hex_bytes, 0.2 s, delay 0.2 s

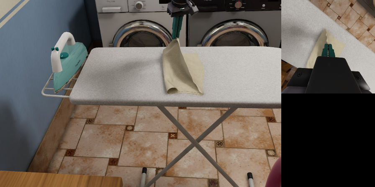R 93 568 1085, -11 98 14, 92 5 39, 2. Camera 1554, -5 62 79, 100 8 0

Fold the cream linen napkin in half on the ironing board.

7FA8A48597D57C092EFFF
